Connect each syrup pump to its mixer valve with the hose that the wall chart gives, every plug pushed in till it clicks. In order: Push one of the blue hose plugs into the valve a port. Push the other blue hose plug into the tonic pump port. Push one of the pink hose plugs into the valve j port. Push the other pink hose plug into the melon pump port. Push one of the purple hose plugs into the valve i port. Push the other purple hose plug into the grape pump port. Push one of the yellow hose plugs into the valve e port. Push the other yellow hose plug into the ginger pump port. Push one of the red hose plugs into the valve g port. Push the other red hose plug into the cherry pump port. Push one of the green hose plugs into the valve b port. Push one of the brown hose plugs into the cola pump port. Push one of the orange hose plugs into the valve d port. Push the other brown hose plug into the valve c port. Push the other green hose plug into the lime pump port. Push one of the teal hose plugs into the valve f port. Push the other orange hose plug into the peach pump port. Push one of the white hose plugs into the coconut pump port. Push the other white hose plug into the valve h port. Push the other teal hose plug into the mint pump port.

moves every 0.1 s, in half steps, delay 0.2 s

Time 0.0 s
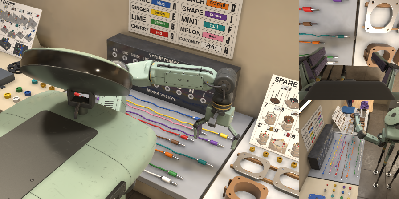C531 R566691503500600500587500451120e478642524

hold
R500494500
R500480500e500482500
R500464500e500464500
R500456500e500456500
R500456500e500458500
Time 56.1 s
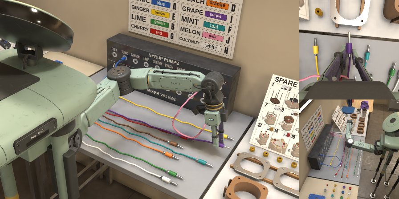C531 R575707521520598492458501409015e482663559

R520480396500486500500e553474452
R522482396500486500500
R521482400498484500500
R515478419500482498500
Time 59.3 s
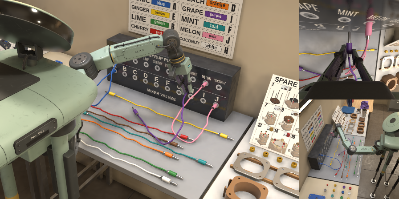C531 R549690588542591503580465451015e438663573

R533558489487500477500
R529550488493500486500
R521536490
R511516496
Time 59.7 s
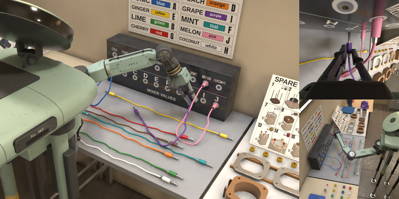C531 R556701586558581493571445456015e435678575

hold
hold
hold
hold
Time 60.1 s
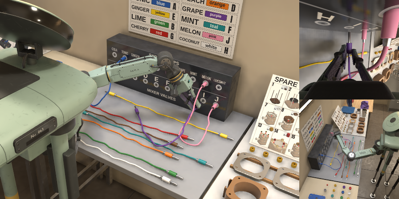C531 R558705585559580492570444456015e436680575

hold
hold
hold
hold
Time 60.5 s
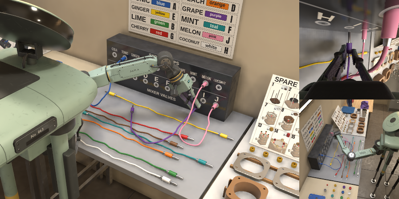C531 R558705585559580492570444456015e436680575

hold
R503500505
R507502508
R507502508
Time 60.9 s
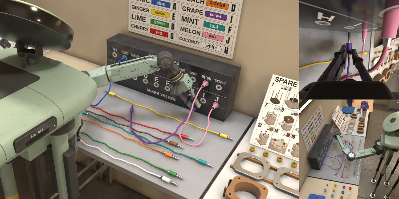C531 R558705585559580492570444456015e436679575

R506502509
R506500511
R506500509
R506500509
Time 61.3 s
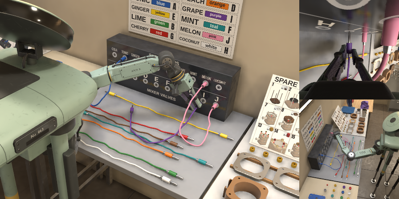C531 R560705587559580492571444456015e438680575

R506500509
R506500509
R506500509
R508500512
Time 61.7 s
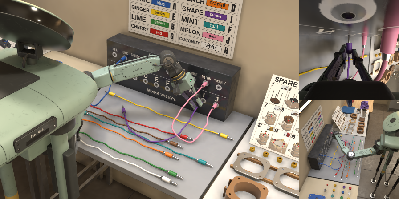C531 R561705589559581492571444456015e440680574

R507500514
R509500514
R509500514
R509500516
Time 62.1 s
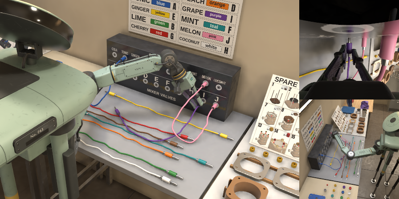C531 R562705591558581491571444456015e442680574

R510500519e506494499
R512502521e508494500
R514502521e508496500
R512502521
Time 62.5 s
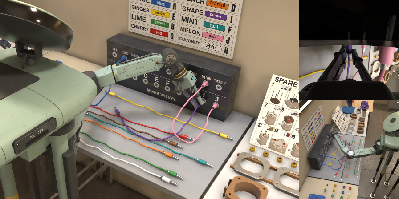C531 R563705592558581490571444456015e443679574

hold
hold
R505502507
R502502502503498497514
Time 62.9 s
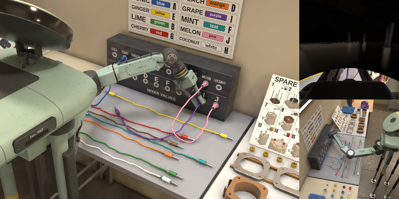C531 R563705594558581491571444456015e444678574

R500502500
hold
hold
R498496502
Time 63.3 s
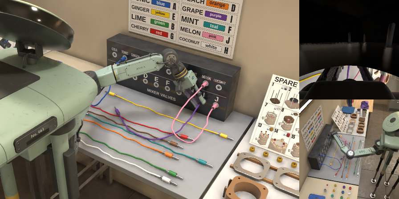C531 R563705594559580492570444456029e443679574

R486478507502500502500
R473456511505500507500
R465442511511500517500
R465440511515500526500
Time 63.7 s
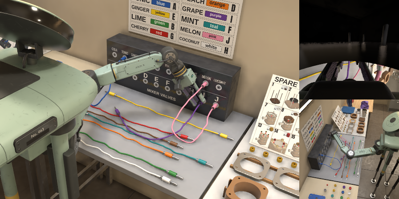C531 R560700595557582493572446455029e442676574

R472446508518500530500e528418485
R476452507520500533500e535416479
R481450504520500533500
R481444504520500533500
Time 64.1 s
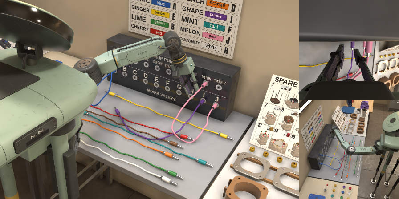C531 R554688597539592505581468450029e447659571

R477444503520496533500
R465450501516490530500
R437478497510482519500
R409510493504474509500e425484508
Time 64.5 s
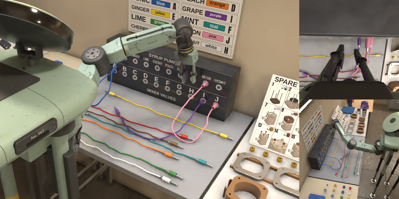C531 R548676598516597518587495450029e455646565

R393528493501468504500e401494512
R393532491498468502500e400500507
R397534492498470502500e405506502
R395534494498468502500e406508498
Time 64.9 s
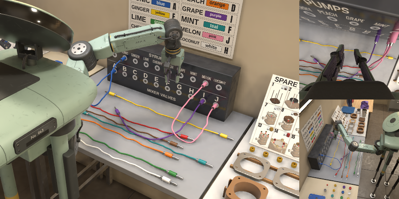C531 R527680596507597523595500470029e436644567

R395534492496468499500e408508492
R398534490496468499500e408512489
R393538491498468502500e410512483
R395536494498468502500e413510477
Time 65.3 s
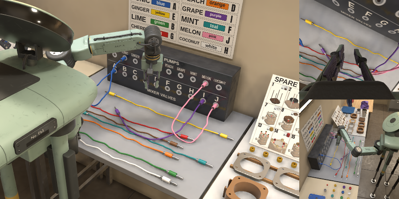C531 R504687595502597524600499494029e415646566

R397536492496468501500e414512473
R402536491496470499500e420514471
R418546491498470500500
R440552493498472502500
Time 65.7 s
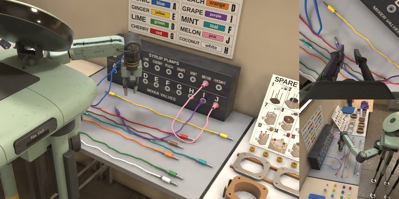C531 R481696593497597522598499517029e396649560

R466550497498480502500
R490538500
R500520500500498500500
R502506500
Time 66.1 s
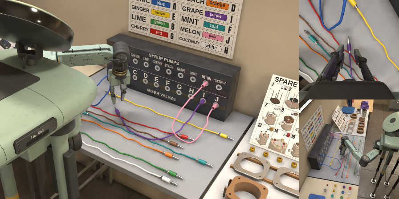C531 R473706592493598521595500531029e389653558

hold
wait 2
R491506523500496500493
R482514545500492500500e500508502
R481528551498490500500e500508502
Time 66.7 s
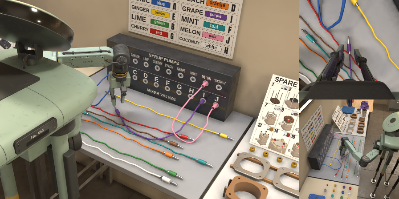C531 R473707593493598521595500532029e389654558

R482536545500492500500e501514504
R490538527
R496536509
R500532500500500500500
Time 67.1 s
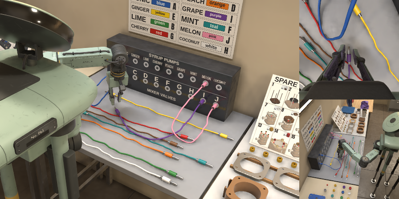C531 R469713603492598520593500538022e389657559

R500526498500500500503
R501518494
R502512490
R506506483
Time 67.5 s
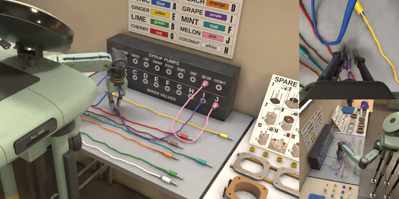C531 R469719603492598520593500538023e389660560

R511502476
R512500474
R512500474
R510500473
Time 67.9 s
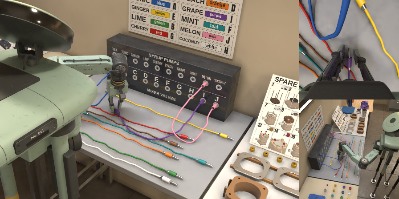C531 R470721599492598520593500538025e389661560

R510500472e504488499
R510500473e506492501
R509500475e504494501
R505500487e502498500
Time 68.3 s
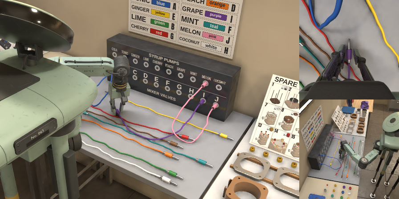C531 R473721593492598520593500538025e390659560

hold
R500500500
R500500500
hold
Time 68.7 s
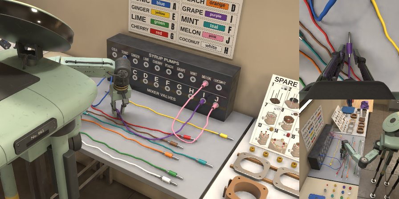C531 R474721591492598520593500538025e390659560

hold
R500502500
R500504502500500500475
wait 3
R502502500
hold
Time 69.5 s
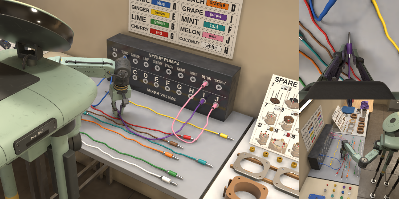C531 R473721591492598519593500538016e390659560

hold
hold
R502476500502502500500
R506450501502506500500
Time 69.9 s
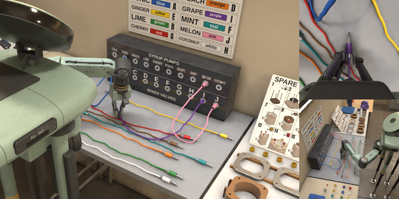C531 R474721591492598520593500538015e390659560

R520434502500518500500
R540432506500528500500e527472506
R563438511502532500500e548472516
R581442513502536500500e564478524
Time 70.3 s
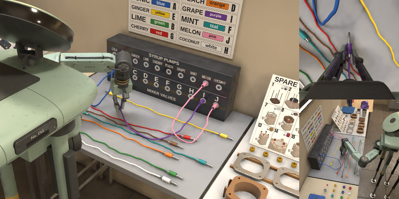C531 R477710591494598521596500529015e393654560

R585450514502534500500e571482523
R587450515502534500500e572482519
R585450514502534498500e570486517
R585450512502534498500e571486513
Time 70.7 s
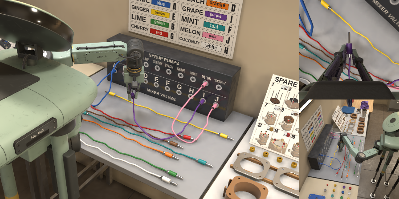C531 R494697594499597523600501503015e409649565

R587450513502534498500e576486510
R587450513502534498500e576488508
R589450513502534498500e579488505
R587454515502534498500e580488499
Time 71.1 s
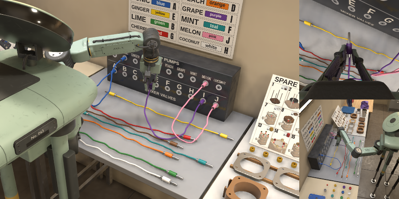C531 R513686597505597523597500477015e426647568

R575472514502532498500
R557494512503528497500
R533514509503520497500
R511526504
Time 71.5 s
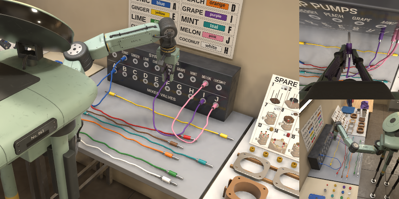C531 R531678599511597521589500453015e441646568

R500518502500502500500
R498506500
hold
R500502500
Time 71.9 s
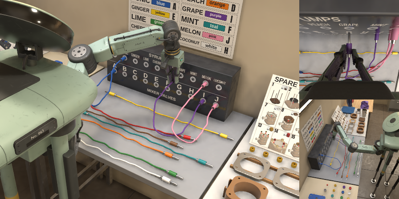C531 R533682600513597521585500448015e441648569

hold
hold
hold
R502498502
R505500505
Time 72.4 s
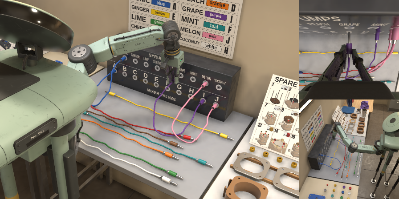C531 R533682600513597521585500448015e441648569

R507502508
R507502508
R506500509
R506500511
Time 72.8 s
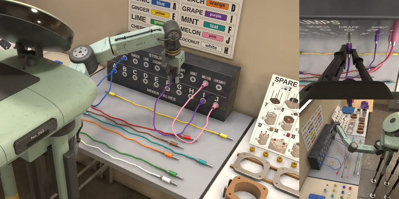C531 R535682602513597521585500448015e442649569

R506500511
R506500511
R508502512
R506500509
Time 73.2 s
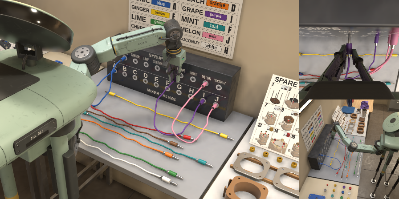C531 R536682604513597521585500448015e444649569

R506500509
R508500512
R508502512
R508502512e505494497
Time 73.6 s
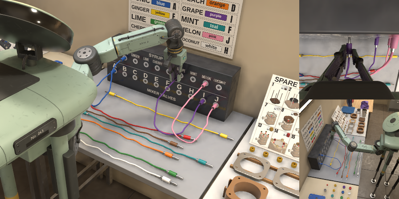C531 R537682606513597521585500448015e446649568

R509502514
R511502517502500498500
R511502517
R511502517
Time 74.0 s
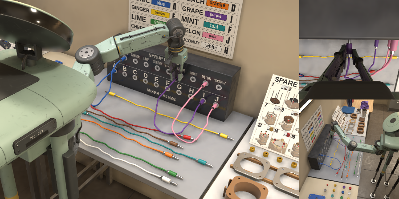C531 R538682607512597520585500448015e448649568

R511502517
R509502514
hold
hold
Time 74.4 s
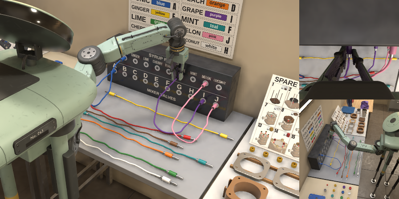C531 R539682609512597520585500448015e450649568

R503502505
R500502500503500497515
R500502500502500498513
hold
hold
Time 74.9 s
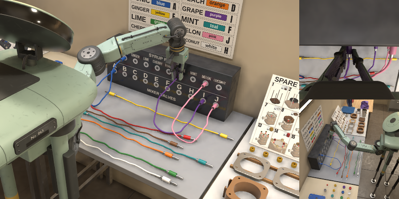C531 R539682609513597521586500448017e449649568

hold
R500500500
R500496500500502500500
R498472498500506500500
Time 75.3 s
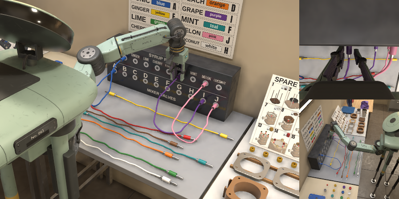C531 R539682609513597522585500448028e449649568

R500448492500512500500
R510450473500522500500
R523464458500532500500
R535482444500538500500e513490495
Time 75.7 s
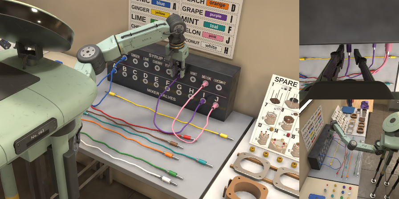C531 R539675607514597521582500442028e450646567

R541496433498540502500e515496495
R546504428498540502500e524500495
R548506428500538500500
R548504428500538500500
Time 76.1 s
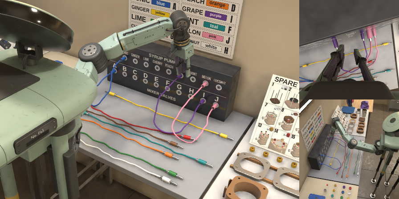C531 R547672594519597515562500421028e454645565

R548502430498538502500
R549502433498538502500
R553504436500538500500e544504487
R557506443500538500500e549502482
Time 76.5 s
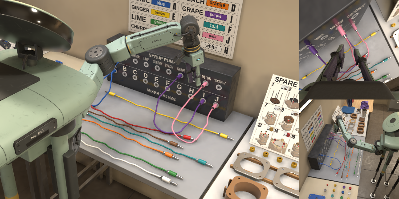C531 R557672579522597509536500407028e462647564

R561510446500538500500e556508479
R557524455500538500500e555516483
R551538464500538500500e546524487
R545552473500538500500e539532492
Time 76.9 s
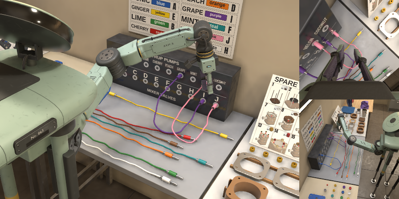C531 R570674566523597502508500400028e474649560

R537564479500538500500e531538497
R532572482500538500500e527542500
R532578484500538500500e525544497
R530576486500538500500e524542495
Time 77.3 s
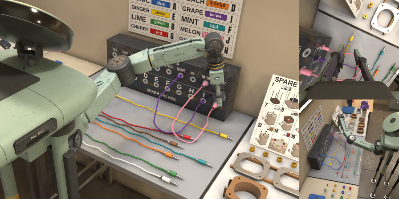C531 R579687560521598495478500402028e481657558

R525574487500536500500
R519558490500528500500
R514542493500520500500
R507518497
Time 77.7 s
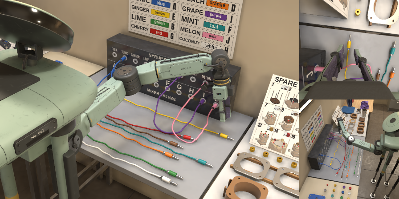C531 R585703557519598489452500412028e487666557

hold
hold
R500500500
hold
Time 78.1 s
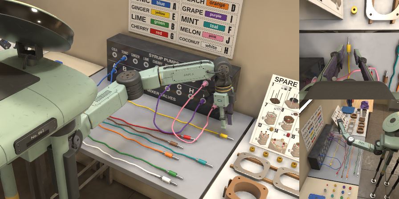C531 R586707556518598488447500415028e487667556

hold
R492520507
R487540512
R490546510500498500500
R496540501e492514509
